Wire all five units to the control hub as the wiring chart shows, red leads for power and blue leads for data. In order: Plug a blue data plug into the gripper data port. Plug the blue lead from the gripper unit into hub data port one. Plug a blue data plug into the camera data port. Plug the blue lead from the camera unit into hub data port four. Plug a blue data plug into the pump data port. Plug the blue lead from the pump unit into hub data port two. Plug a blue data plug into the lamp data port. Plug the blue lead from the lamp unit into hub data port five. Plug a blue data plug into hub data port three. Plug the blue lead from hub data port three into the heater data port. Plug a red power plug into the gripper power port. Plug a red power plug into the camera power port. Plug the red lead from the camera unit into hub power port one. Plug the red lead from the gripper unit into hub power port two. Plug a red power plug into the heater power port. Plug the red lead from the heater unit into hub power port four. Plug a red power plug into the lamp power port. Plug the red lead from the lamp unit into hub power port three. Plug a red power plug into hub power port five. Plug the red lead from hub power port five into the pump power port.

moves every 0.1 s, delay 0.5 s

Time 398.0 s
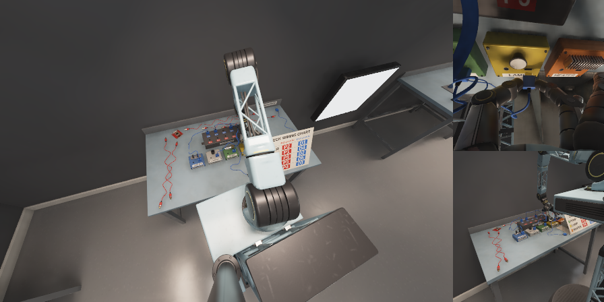C558 R545737418530582451592489538021t500478675i530623658m500522678r470607671e513579397

R500502500
R500502500
R500502500
hold
R500502499
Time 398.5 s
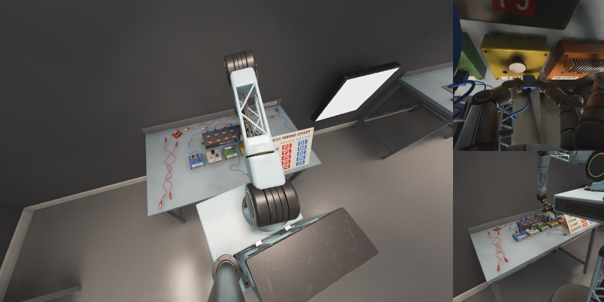C558 R546739418530582450592489538021t500478675i530623658m500522678r470607671e513581398

R500502500
R500500500
hold
hold
hold
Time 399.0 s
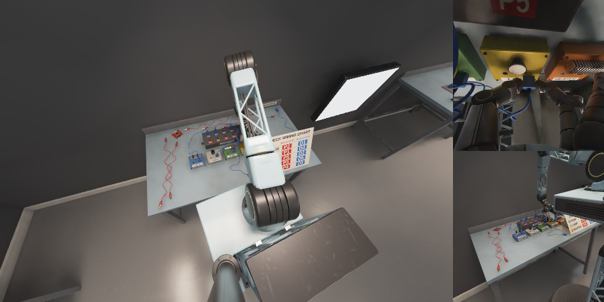C558 R546740418530582450592489538021t500478675i530623658m500522678r470607671e513582398

hold
hold
Rt500502500i500502498m500494499r500508494
Rt500503499i500501500r500516487
Rt500507497i500495504m500488496r500512491
R500502499t500513495i500493506m500480492r500505496
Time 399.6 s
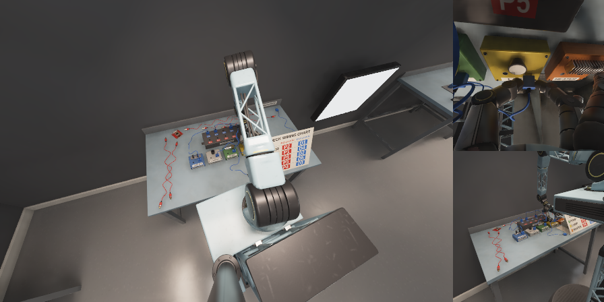C558 R546740418530582450592489538021t500478675i530623658m500522678r470607671e513582398

Rt500511496i500492506m500483494r500498502
R500502500t500512496i500492506m500482493r500495504
R500503500t500514495i500492506m500478492r500496503
R500504500t500517494i500492505m500475490r500496503
R500505499t500519493i500492505m500471488
R500505499t500521491i500492505m500468485
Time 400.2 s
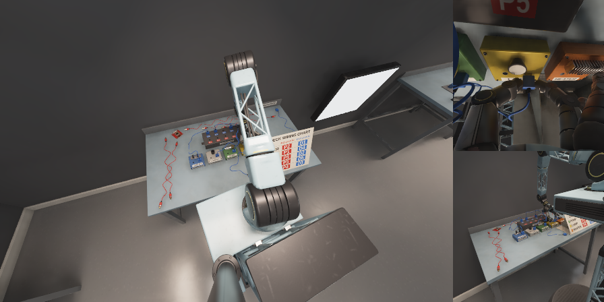C558 R546740418530582450592489538020t500478675i530620661m500522678r470616664e513582398

R500505499t500523490i500492505m500465483r500498501
R501506499i500492505
R501507499i500492505
R501507499r500497501
R501508499r500496502
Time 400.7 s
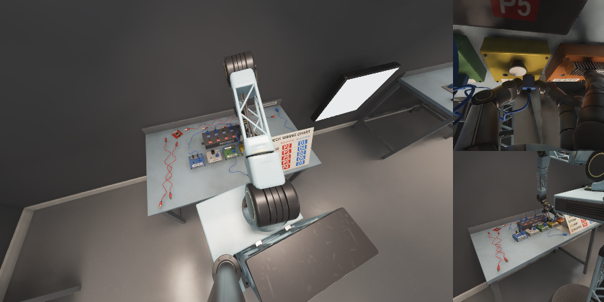C558 R546741418530582450592489537020t500478675i530610668m500521677r470610669e513583399

R501509499r500495503
R501510499r500494503
R501510499
R502510499
R502510499r500497501
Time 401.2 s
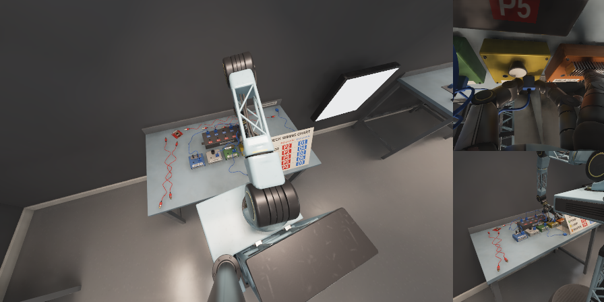C558 R546742419531582451592488537019t500479675i530610668m500521677r470607671e512584399

R500500501500500500500r500496501
hold
Ri500492505r500498501
R501501501i500492505
hold
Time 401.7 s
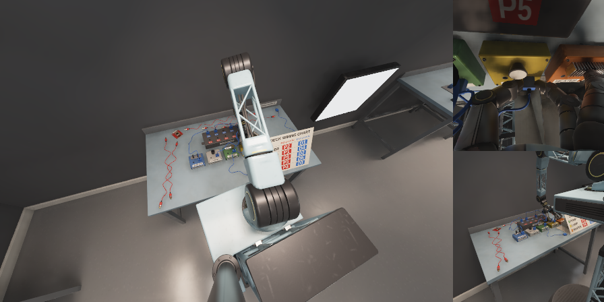C558 R546742419532582452592486537019t500479675i530611668m500521677r470599675e511584399

hold
R501501501t500515494i500495503m500476490
Rt500504499i500499501m500494498
R501500501t500499500i500500499m500501500
Ri500499500
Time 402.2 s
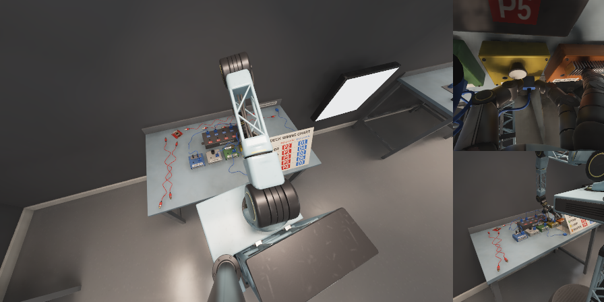C558 R545742419533582453592484537019t500479675i530607670m500521677r470595676e509584398

Rt500499500i500499500
R500499501m500500499
R499493501501500503500t500497500i500499501m500503500
R499486502504501504500t500494500i500507496m500505500r500513493
R499476503507501505500i500512492m500505500r500519489
R498470502508501506500i500514490m500503500r500523486
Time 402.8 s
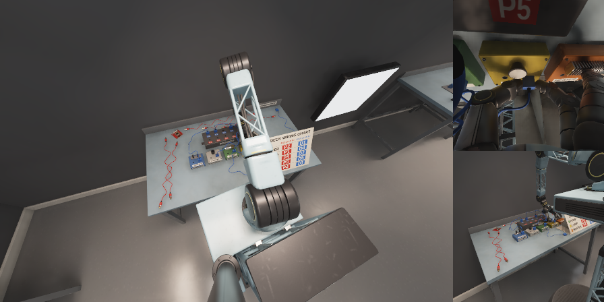C558 R545742419533582452592485537023t500477675i530607670m500523678r470595676e509584398

R497465502508501507500i500510492m500501500r500518488
R498463502508502506500i500506494r500512491
R499462503508502506500i500504497
R498463502508502506500r500503497
R498465502507502506500e520462477
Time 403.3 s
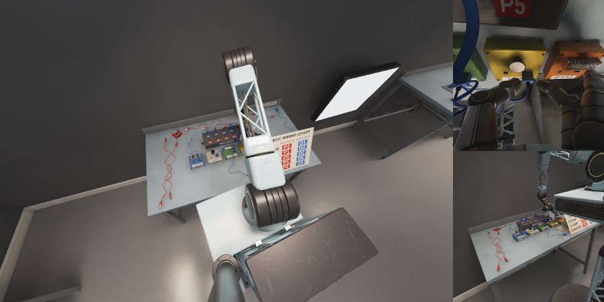C558 R545738419529585455593487535031t500473676i530611668m500527678r470600674e512575396

R499467502507501505500r500503497
R499474502505501504500r500504496
R498481501504501503500
R498491501
hold
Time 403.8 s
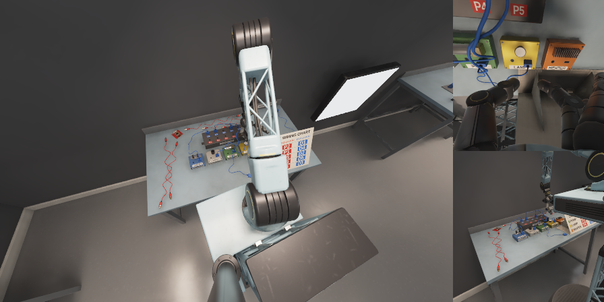C558 R544717421517594470595492531035t500470676i530624657m500529678r470622660e520552384

Rr500505496
R500500500
Rr500503497
hold
R499500499
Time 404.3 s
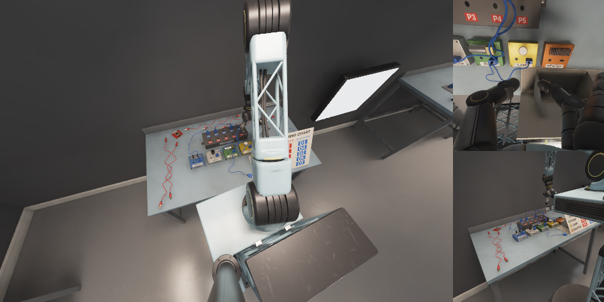C558 R543705422511597479596495529035t500470676i530624657m500529678r470622660e526540375

R493499496500501500500
R484496492501503499500
R474493488501505497500
R467492484501506496500
R462491481501507496500
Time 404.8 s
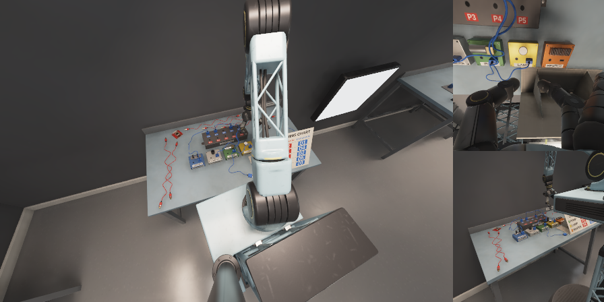C558 R543705422511597479596496529035t500470676i530624657m500529678r470625656e526540376

R460490480501508496500e470490482
R459490480501508496500
R459491480501508495500
R459491480501508495500
R459490481501508496500
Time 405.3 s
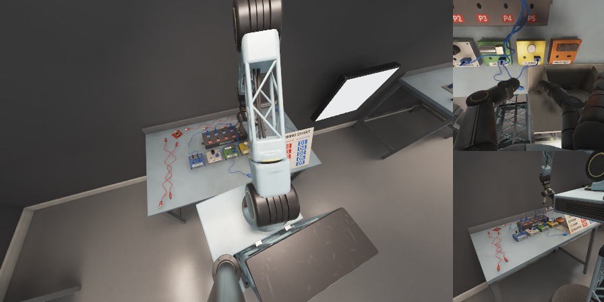C558 R534703419512597479597493524035t500470676i530624657m500529678r470625656e517537372

R467493481502509495500
R476497482503511494500
R486502483504513494500
R495505484506514493500
R501507485507515492500e477503488
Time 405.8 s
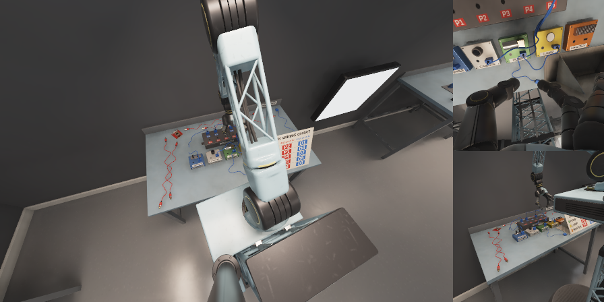C558 R513698408517596480598484509035t500470676i530624657m500529678r470625656e500532361

R501507485507515492500
R500507484506515492500
R500507484507515492500
R500507485507515492500
R501507485507514492500
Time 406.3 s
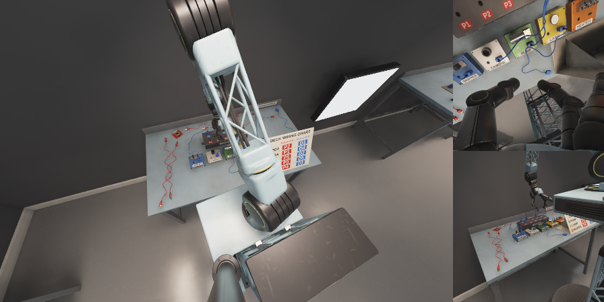C558 R500696398523596481596475487035t500470676i530624657m500529678r470625656e486531351

R501508484507514491500
R500508484507515491500
R500508485507515492500e465518482
R501508485506515492500e462522478
R501508485506515492500e460526475
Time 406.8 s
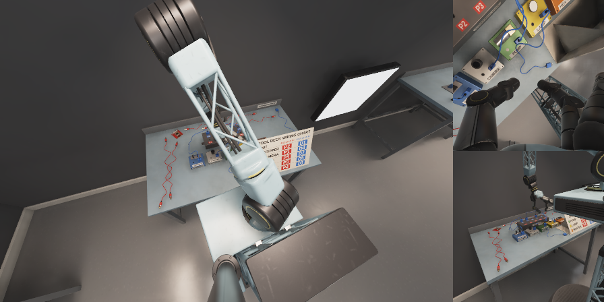C558 R500700390532594486583465457035t500470676i530624657m500529678r470625656e472534344

R500508485507515492500e460528473
R499507485507515492500e460530472
R500507485507515491500e462533471
R501508486507514491500e464535471
R501508485506514492500e466538471
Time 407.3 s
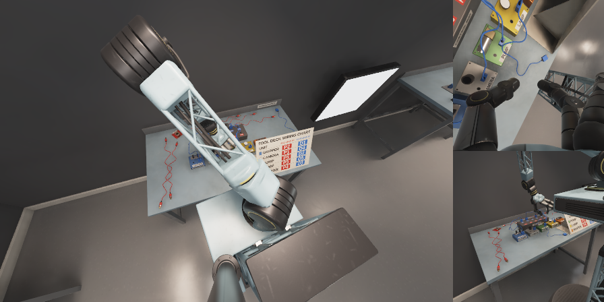C558 R501704382542590487562461432035t500470676i530624657m500529678r470625656e454543335

R503508485506515492500e468540472
R506510486507515492500e471543474
R515516488508513493500e473550479
R525522490508511493500e474558484
R531524492507510494500e480557491
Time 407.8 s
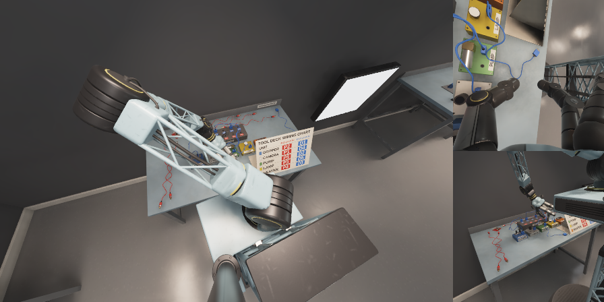C558 R501708373552584485531465412035t500470676i530624657m500529678r470625656e434559320

R531523493507509494500
R532524493508508494500
R535525493509509494500e494540510
R536527492508509494500e493551507
R535528492508509494500e494559501
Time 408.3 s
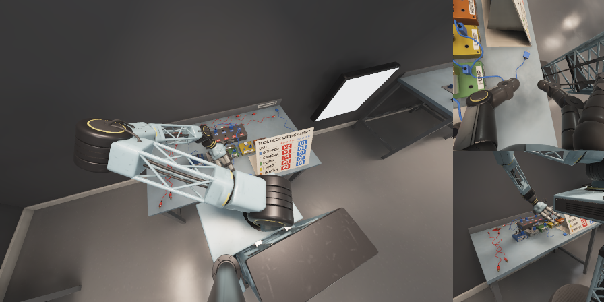C558 R507716366559579482503475403035t500470676i530624657m500529678r470625656e418584308

R531530493507507495500e497562497
R526531496504504497500e500558499
R519527499e503539505
R514521501
R509514500501500501500
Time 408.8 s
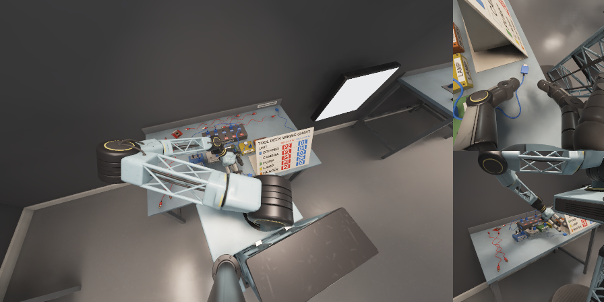C558 R525730362565574482484490402035t500470676i530624657m500529678r470625656e413610310

R503507500
R500501500
hold
hold
hold
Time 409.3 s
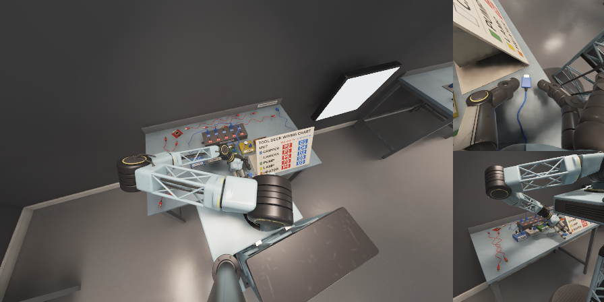C558 R538741360567572482476497403035t500470676i530624657m500529678r470625656e414633312

hold
R500502500
R501505500
R502507500
R502508500
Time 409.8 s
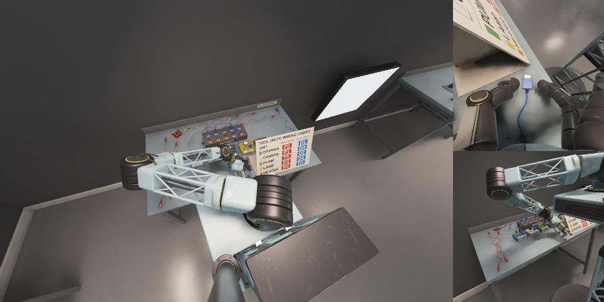C558 R539745360567572482476498403035t500470676i530624657m500529678r470625656e414634314

R502509500
R502509500e502510501
R502508500
R501506500
hold
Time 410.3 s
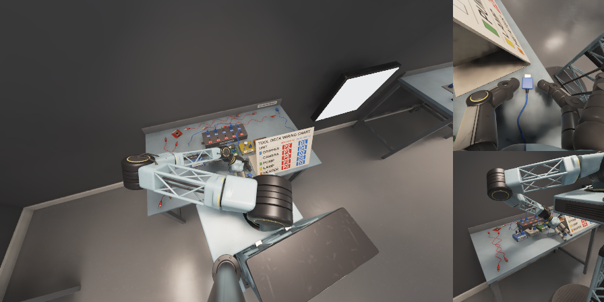C558 R539747361567572482476498403035t500470676i530624657m500529678r470625656e414635314

hold
hold
R501501500
hold
R500502500
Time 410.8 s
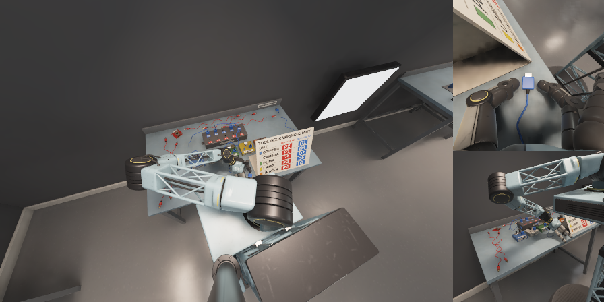C558 R540751361567572482476498403035t500470676i530624657m500529678r470625656e415640315

R500502500
R500502500
R500502500
R500500500
hold
hold
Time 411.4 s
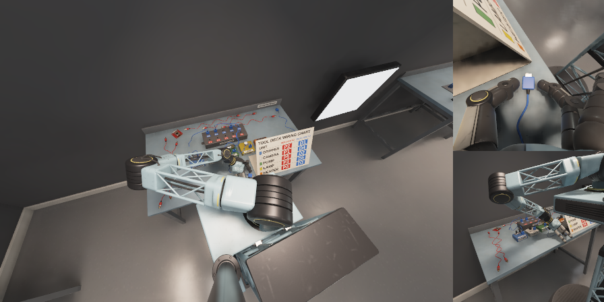C558 R540752361567572482476498403035t500470676i530624657m500529678r470625656e415640315

hold
hold
Rt500499501
hold
hold
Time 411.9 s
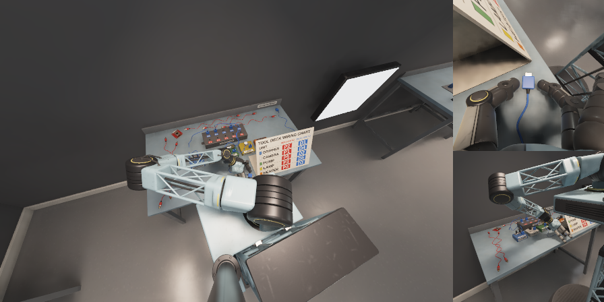C558 R540752361567572482476498403035t500470675i530624657m500529678r470625656e415640315

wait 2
Rt500502500m500499500
Rt500505500m500496500
hold
Rt500506500m500496501
R500500500499500500500t500506500m500496501
Rt500506500m500495500
Rt500506500m500494500
Rt500502499m500496498r500499501
Rt500504498i500496504m500492497r500495504
Rt500506497i500493506m500490496r500493506
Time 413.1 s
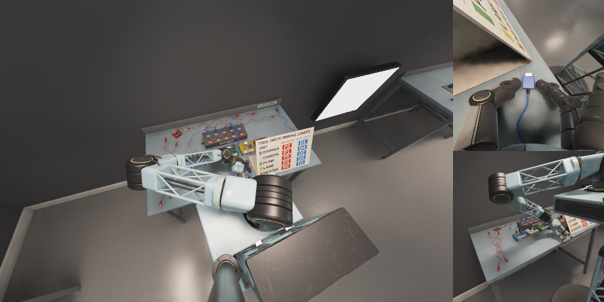C558 R540752361567572482476498403028t500474676i530624657m500525678r470625656e415640315

Rt500504498i500493506m500493498r500493506
Rt500503499i500493506m500496499r500492506
Ri500495504r500492506
Ri500497502r500493505
Ri500500499
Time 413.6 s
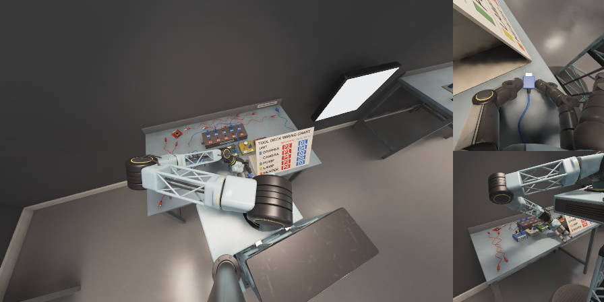C558 R540752361567572482476498403022t500477676i530624658m500522678r470624657e415640315

R500498500i500500499
R497491500500499501500i500497502
R494481500500497501500
R490471500500495502500
R487464500500494503500
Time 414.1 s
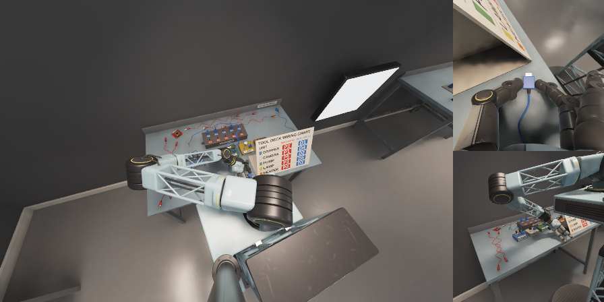C558 R540752361567572482476498403022t500478676i530615665m500522678r470613666e415640315

R484459503500493503500e494460479
R483457505499491503500i500498501m500494498r500499501
R482457508499489503500t500504499i500496502m500493498r500497502
R482458511500488503500i500495503m500492497r500495503
R481458514500486502500t500505498i500493504
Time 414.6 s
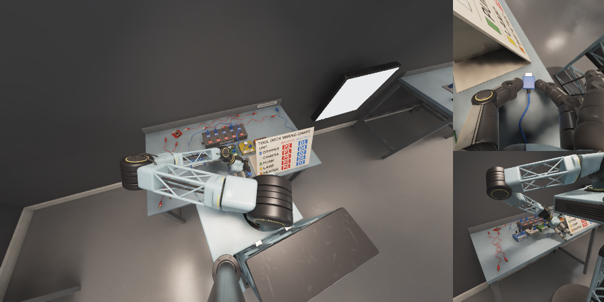C558 R538744361566573485480497402022t500478676i530612667m500523678r470611668e413632313

R480459516500485502500t500506498i500492504m500491497r500494503e503460471
R479459517500485503500i500492504r500493504
R480459518500485503500i500493504r500492504
R481459517500485503500i500495503r500493504
R480460516500485503500
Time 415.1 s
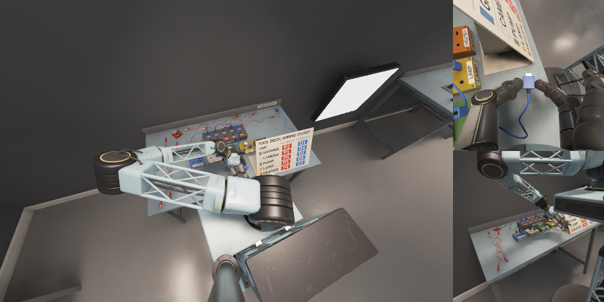C558 R529725364563577494496496400021t500478676i530608669m500522678r470609669e412608302

R480461517500485503500i500497501r500496502
R483463519501485503500
R489468524501485502500
R497476529501485501500
R506485537502485500500
